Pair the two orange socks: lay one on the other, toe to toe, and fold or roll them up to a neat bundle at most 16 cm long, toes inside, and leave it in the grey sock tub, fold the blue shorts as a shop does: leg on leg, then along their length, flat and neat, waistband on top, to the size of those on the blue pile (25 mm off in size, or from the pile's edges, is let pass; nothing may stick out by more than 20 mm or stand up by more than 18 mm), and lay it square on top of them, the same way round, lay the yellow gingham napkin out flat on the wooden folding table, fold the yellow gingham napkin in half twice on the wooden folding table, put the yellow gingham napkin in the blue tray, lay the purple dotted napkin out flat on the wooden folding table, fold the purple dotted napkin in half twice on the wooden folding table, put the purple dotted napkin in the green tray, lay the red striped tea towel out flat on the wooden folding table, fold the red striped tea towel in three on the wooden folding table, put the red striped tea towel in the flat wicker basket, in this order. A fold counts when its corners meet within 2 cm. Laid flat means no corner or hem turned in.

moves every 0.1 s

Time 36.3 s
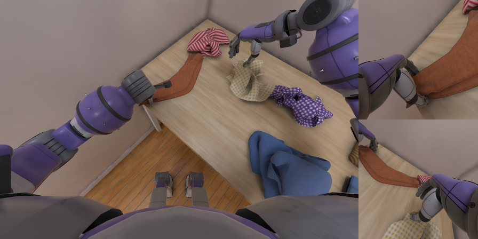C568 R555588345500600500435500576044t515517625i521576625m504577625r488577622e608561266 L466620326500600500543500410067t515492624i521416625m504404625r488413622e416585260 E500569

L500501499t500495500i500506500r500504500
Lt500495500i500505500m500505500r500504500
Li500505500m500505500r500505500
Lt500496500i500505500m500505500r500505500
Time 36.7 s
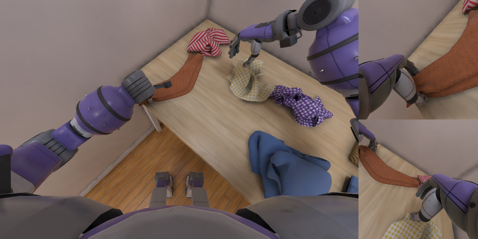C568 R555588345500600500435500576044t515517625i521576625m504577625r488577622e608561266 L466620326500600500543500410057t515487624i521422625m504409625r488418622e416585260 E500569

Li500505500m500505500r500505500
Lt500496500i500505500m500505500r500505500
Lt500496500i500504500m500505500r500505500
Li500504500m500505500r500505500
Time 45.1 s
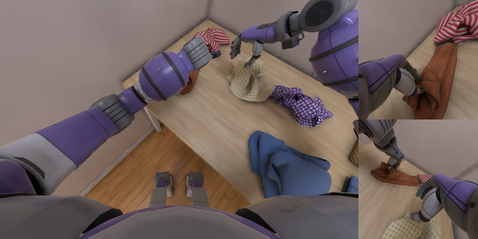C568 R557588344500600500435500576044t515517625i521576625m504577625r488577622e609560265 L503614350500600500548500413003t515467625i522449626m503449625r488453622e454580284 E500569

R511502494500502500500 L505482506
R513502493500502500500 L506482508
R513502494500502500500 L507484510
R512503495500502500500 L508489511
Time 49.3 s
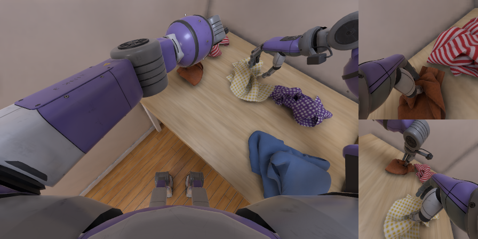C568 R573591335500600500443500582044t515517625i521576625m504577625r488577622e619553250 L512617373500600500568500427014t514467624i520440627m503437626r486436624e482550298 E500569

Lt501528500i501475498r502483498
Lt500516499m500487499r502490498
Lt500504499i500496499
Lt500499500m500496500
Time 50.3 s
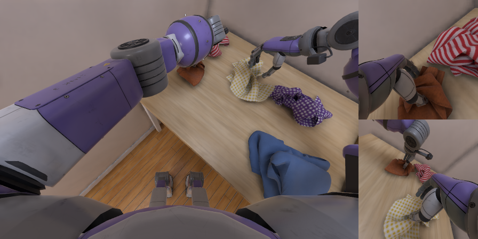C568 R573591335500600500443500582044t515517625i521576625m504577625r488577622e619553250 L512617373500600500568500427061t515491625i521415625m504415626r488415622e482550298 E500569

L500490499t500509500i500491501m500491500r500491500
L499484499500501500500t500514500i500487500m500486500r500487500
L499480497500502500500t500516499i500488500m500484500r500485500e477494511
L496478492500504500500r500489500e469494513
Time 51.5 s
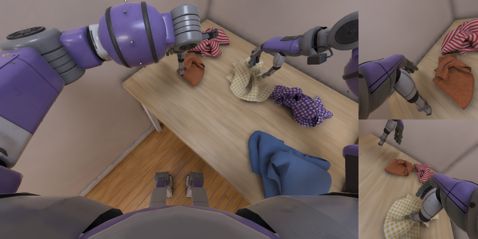C568 R573591335500600500443500582044t515517625i521576625m504577625r488577622e619553250 L496595346500600501540501408096t515511623i521396625m504396626r488395622e435548302 E500569

L486491479499508501500
L493496489
L498499496
L500500499499500500500
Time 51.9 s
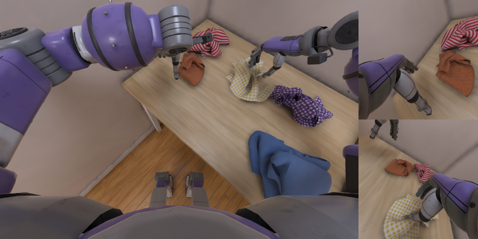C568 R573591335500600500443500582044t515517625i521576625m504577625r488577622e619553250 L493593342500600501535501406096t515511623i521396625m504396626r488395622e428548300 E500569

L500500500
hold
Le502514495
Le506529490
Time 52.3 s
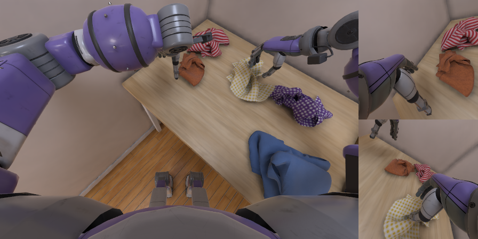C568 R573591335500600500443500582044t515517625i521576625m504577625r488577622e619553250 L493593342500600500535500406096t515511623i521396625m504396626r488395622e428550299 E500569

Le509536486
L500501500500500500500e511536485
Le514534484
Le516532483
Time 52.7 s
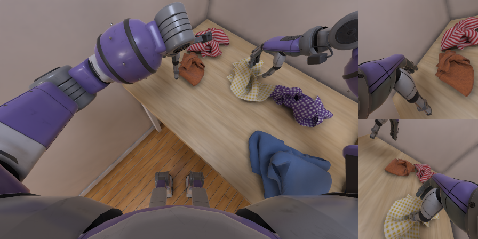C568 R573591335500600500443500582044t515517625i521576625m504577625r488577622e619553250 L493593342500600500535500406096t515511623i521396625m504396626r488395622e433565293 E500569

Le519531482
Le518525484
hold
hold
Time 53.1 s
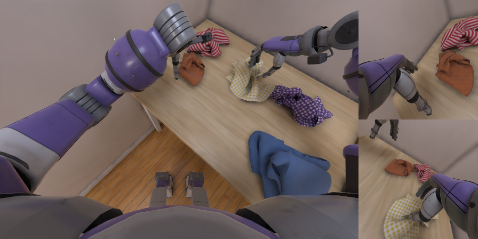C568 R573591335500600500443500582044t515517625i521576625m504577625r488577622e619553250 L493593342500600500535500406096t515511623i521396625m504396626r488395622e439574287 E500569

hold
R492502504500498500500t500497500i500503500m500503500r500504500 L498500497500501500500
R482504508500496500500t500491500i500509500m500508500r500509500 L495500493500503500500
R471506513500495500500t500486500i500514500m500513500r500514500 L492500490500504500500
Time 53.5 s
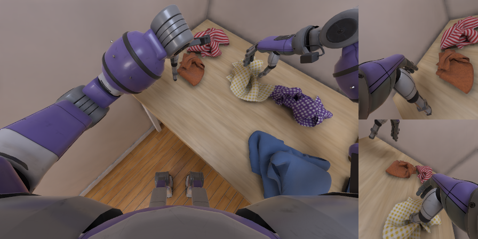C568 R568592338500600500440500580056t515511625i521583625m504583625r488583622e617556253 L492593340500600500532500405096t515511623i521396625m504396626r488395622e438575287 E500569

R463507516500493500500t500483500i500516500m500516500r500516500 L490500487500505500500
R459507518500492500500i500511500 L489500486500505500500
R459507518501492500500m500506500 L490500486500505500500
R459507517501493500500 L490500485499505500500
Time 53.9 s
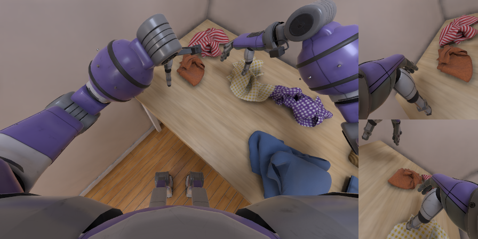C568 R551595345500600499431500572084t515497625i521596625m504596625r488597622e606564265 L487593334500600500525500403096t515511623i521396625m504396626r488395622e431576283 E500569

R460507517500493500500 L490500486499505500500
R459507518500493500500 L489500486500505500500
R459508518501493500500 L490501487500505500500
R459508518501494500500 L489500487500506500500
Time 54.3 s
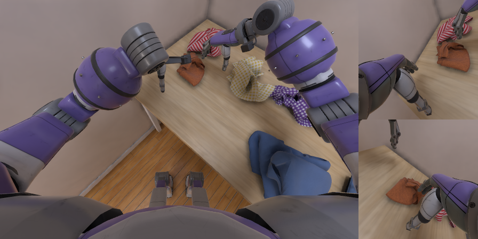C568 R533598352500600499424500565085t515497625i521596625m504596625r488597622e593567277 L483593328500600500517500402096t515511623i521396625m504396626r488395622e425577279 E500569

R460508519500495500500 L489500488500507500500
R460507519500496500500 L489500489500507500500
R461508518501496500500 L489501490499507500500
R462509518501496500500 L489500491499507500500
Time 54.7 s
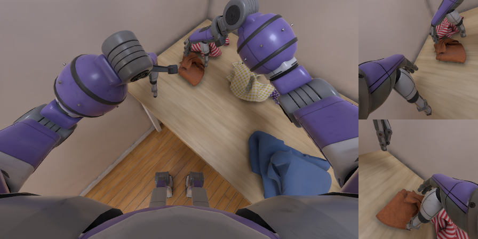C568 R516602360500600499420501560085t515497625i521596625m504596625r488597622e579568287 L478593324500600500507500400096t515511623i521396625m504396626r488395622e417577274 E500569

R466510516501497500500 L490500492500506500500
R473510513 L492500493500505500500
R482511509501499500500 L494500495500503500500
R491513505 L496500496
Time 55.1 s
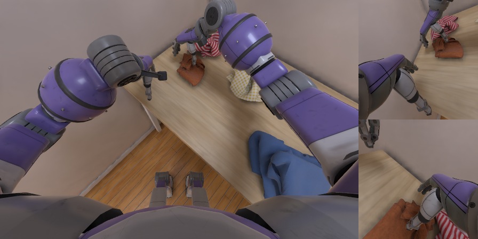C568 R506607365500600500418500557085t515497625i521596625m504596625r488597622e567567292 L475593321500600500501500400096t515511623i521396625m504396626r488395622e411575270 E500569

R498513501 L498500497
R501514500 L499500498
R501514500 L499500498
R500514500 L498500498
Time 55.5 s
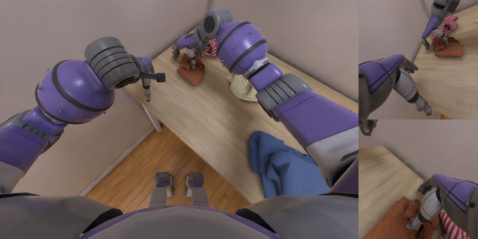C568 R506613366500600500418500557085t515497625i521596625m504596625r488597622e566569292 L474593320500600500501500400096t515511623i521396625m504396626r488395622e410575269 E500569

R500513500 L498500498
R500511500 L499500498
R500507500 L499500499
R500504500
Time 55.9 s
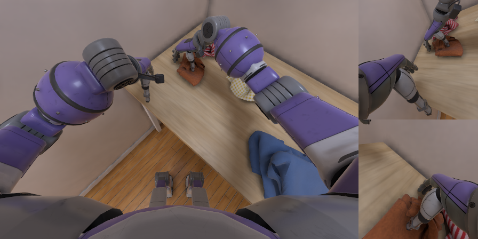C568 R506616366500600500418500557085t515497625i521596625m504596625r488597622e565570291 L474593319500600500501500400096t515511623i521396625m504396626r488395622e409575269 E500569

hold
hold
hold
R499499499t500504500i500495500m500495500r500496500
R498498498
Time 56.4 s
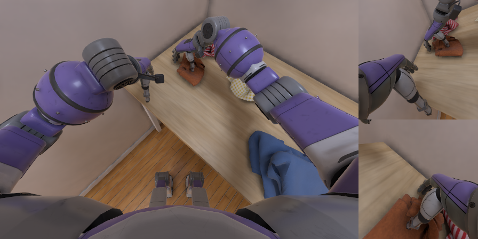C568 R505616365500600500418500557079t515499625i521593625m504594625r488595622e565571291 L474593319500600500501500400096t515511623i521396625m504396626r488395622e409575269 E500569

Ri500496500m500495500r500496500
Rt500503500i500495500m500495500r500495500
Rt500503500m500495500
Rt500503500i500495500m500495500r500495500
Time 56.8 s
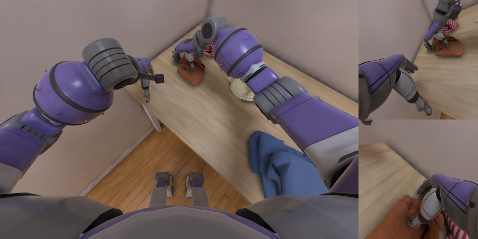C568 R505616365500600500418500557070t515503625i521588625m504587625r488589622e565571291 L474593319500600500501500400096t515511623i521396625m504396626r488395622e409575269 E500569

Rt500503500i500495500m500495500r500495500
Rt500503500i500495500m500495500r500495500
Rt500503500i500495500m500495500r500495500
Rt500503500i500495500m500495500r500495500
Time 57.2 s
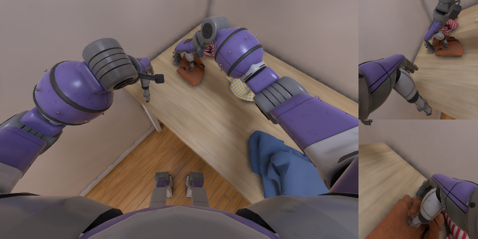C568 R505616365500600500418500557060t515506625i521581625m504581626r488583622e565571291 L474593319500600500501500400096t515511623i521396625m504396626r488395622e409575269 E500569

Rt500503500i500495500m500495500r500495500
Rt500503500i500495500m500495500r500495500
Rt500504500i500495500m500495500r500495500
Rt500504500i500495500m500495500r500495500
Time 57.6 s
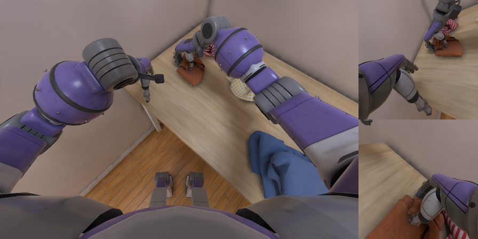C568 R505616365500600500418500557049t515510625i521575625m504575626r488576622e565571291 L474593319500600500501500400096t515511623i521396625m504396626r488395622e409575269 E500569

Rt500504500i500495500m500495500r500495500
Rt500505500i500495500m500495500r500495500
Rt500505500i500495500m500495500r500495500
Rt500506500i500494500m500495500r500495500
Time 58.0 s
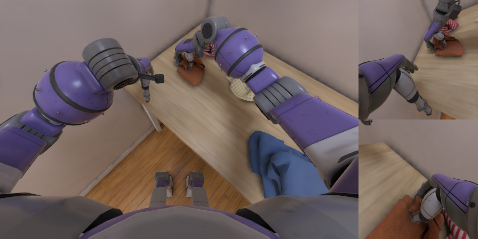C568 R505616365500600500418500557037t515516625i521568626m504568626r488570622e565571291 L474593319500600500501500400096t515511623i521396625m504396626r488395622e409575269 E500569

Rt500506500i500495500m500495500r500495500
Rt500506500i500494500m500494500r500495500
Rt500506500i500494500m500494500r500495500
Rt500507500i500494500m500494500r500495500
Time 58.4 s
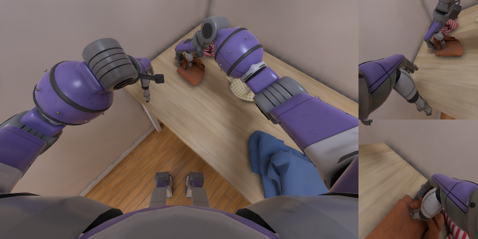C568 R505616365500600500418500557023t515523625i521561626m504561626r488563622e565571291 L474593319500600500501500400096t515511623i521396625m504396626r488395622e409575269 E500569

Rt500507500i500494500m500494500r500495500
Rt500507500i500494500m500494500r500495500
Rt500507500i500494500m500494500r500494500
Rt500507499i500493499m500494499r500494500
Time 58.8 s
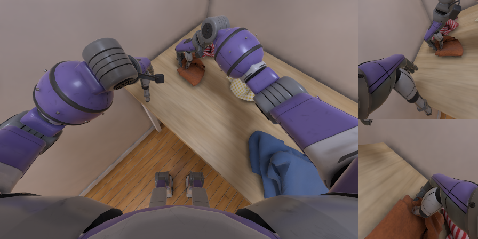C568 R505616365500600500418500557007t515532625i521554626m504553626r488556622e565571291 L474593319500600500501500400096t515511623i521396625m504396626r488395622e409575269 E500569

Rt500507500i500493499m500494500r500494500
Rt500506500i500494499m500494500r500494500
R500498500t500506500r500494500
R500495499t500506499i500498499m500498499
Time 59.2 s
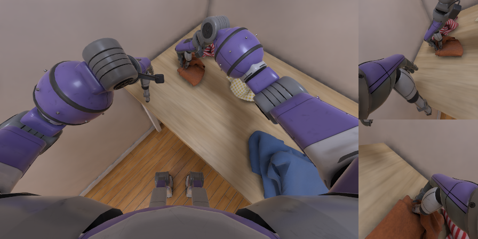C568 R505616365500600500418500557001t515533626i521549625m504549627r488549622e565571291 L474593319500600500501500400096t515511623i521396625m504396626r488395622e409575269 E500569

R499491498t501517495i499492497m500494497
R499487497t503527490i498486494m501491495
R499484497t504535485i498482492m501489494
R499484497
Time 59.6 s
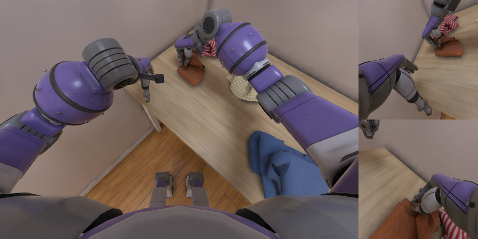C568 R505610364500600500418500557000t515537625i523548625m503548626r488548622e566570291 L474593319500600500501500400096t515511623i521396625m504396626r488395622e409575269 E500569

R499484497i495484492
R499483495i497482492
R498483493
R497483491
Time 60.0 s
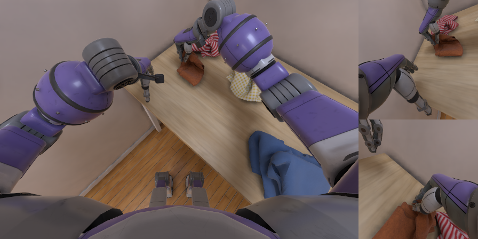C568 R504603361500600500418500558000t515537625i521549625m502547626r488547622e568569291 L474593319500600500501500400096t515511623i521396625m504396626r488395622e409575269 E500569

R497482489
R498483489
R498483489e507495501
R497483489
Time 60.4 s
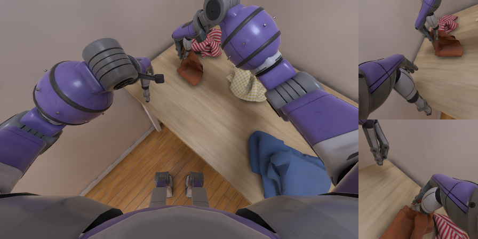C568 R503595357500600501418500558000t515537625i521549625m502547626r488547622e571568291 L474593319500600500501500400096t515511623i521396625m504396626r488395622e409575269 E500569

R498485490
R499488493
R499492496
hold
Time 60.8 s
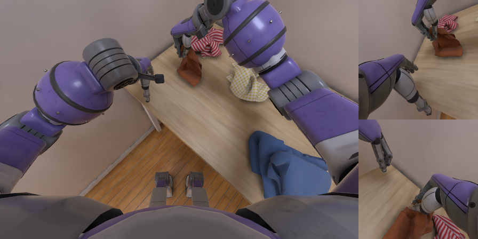C568 R503591354500600500418500558000t515537625i521549625m502547626r488547622e572566292 L474593319500600500501500400096t515511623i521396625m504396626r488395622e409575269 E500569

hold
hold
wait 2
R499497497
R498494495
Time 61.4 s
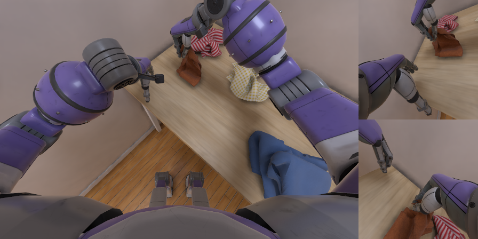C568 R502590353500600500418500557000t515537625i521549625m502547626r488547622e572566292 L474593319500600500501500400096t515511623i521396625m504396626r488395622e409575269 E500569

R497491492500501500500
R495489490
R494488489499501500500
R493488488499502500500
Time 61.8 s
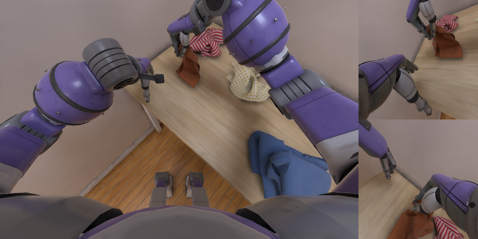C568 R500585349500600500419500559000t515537625i521549625m502547626r488547622e572566292 L474593319500600500501500400096t515511623i521396625m504396626r488395622e409575269 E500569

R493489488500502500500
R493490488500502500500
R492492488500503500500
R492494487500503500500
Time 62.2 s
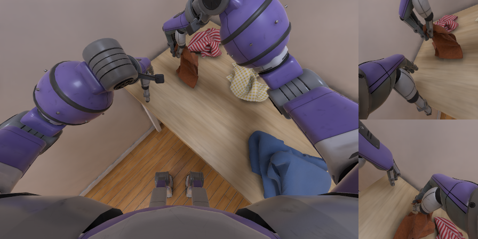C568 R497581344500600500422500562000t515537625i521549625m502547626r488547622e571566292 L474593319500600500501500400096t515511623i521396625m504396626r488395622e409575269 E500569

R493496489500503500500
R494497492
R497499496499501500500
hold
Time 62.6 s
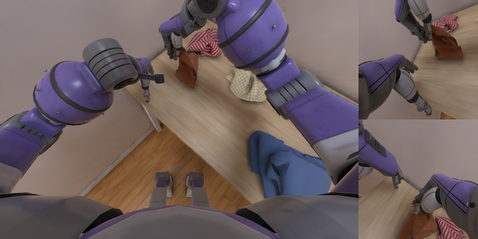C568 R495581341500600499423501564000t515537625i521549625m502547626r488547622e570567292 L474593319500600500501500400096t515511623i521396625m504396626r488395622e409575269 E500569

hold
hold
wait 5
R497501498501501500500 L495503498500499500500
R494502496501503500500 L489507496500498500500
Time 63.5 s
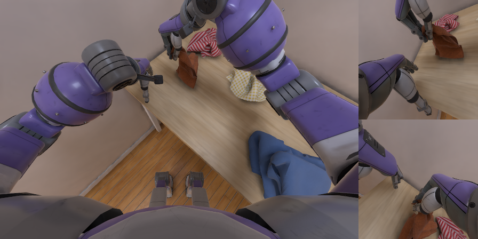C568 R494581340500600500424500565000t515537625i521549625m502547626r488547622e570567292 L472594319500600500502500400096t515511623i521396625m504396626r488395622e409575268 E500569

R490504493500504500500 L482511494500497500500
R488505491500504500500 L478514492500496500500
R487507490500505500500 L477515492500495500500
R487507490500505500500 L478514492500496500500
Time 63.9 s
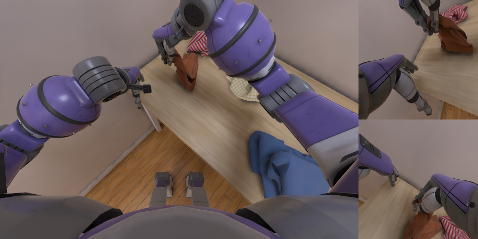C568 R489583336500600500429500570000t515537625i521549625m502547626r488547622e567569291 L463600316500600500508500400096t515511623i521396625m504396626r488395622e401574259 E500569

R489508491500504500500 L480514493500497500500
R489510492500504500500 L481514494500497500500e482489483
R489511492500504500500 L482513494
R489511492500504500500 L483512494500498500500
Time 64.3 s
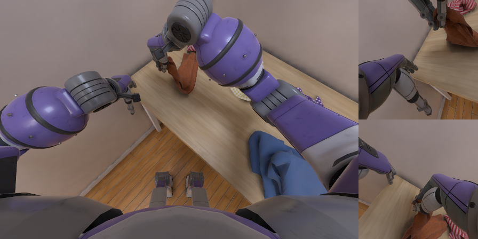C568 R485587333500600500433500574000t515537625i521549625m502547626r488547622e563572290 L455605313500600500511500401096t515511623i521396625m504396626r488395622e394569251 E500569

R492508494500504500500 L487510495
R494506495500503500500 L490508497500499500500
L494504498
R499501500
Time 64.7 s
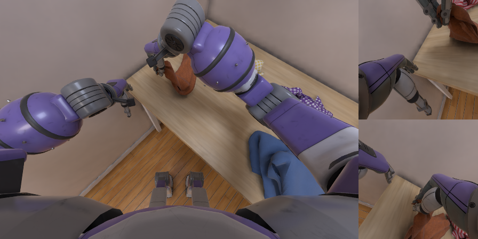C568 R482589331500600500436500577000t515537625i521549625m502547626r488547622e561574289 L452608311500600500512500401096t515511623i521396625m504396626r488395622e390567247 E500569

hold
hold
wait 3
R503499504500499500500 L501498501
R507498508500498500500 L503497501
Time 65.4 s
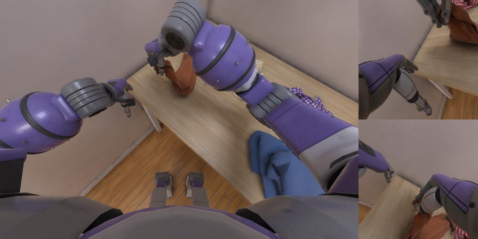C568 R483589332500600500435500576000t515537625i521549625m502547626r488547622e562574289 L452608312500600500512500401096t515511623i521396625m504396626r488395622e390567247 E500569

R511497513500496500500 L505495502
R512497515500495500500 L506493503
R514497517500495500500 L506492503
R515497518500495500500 L507492503
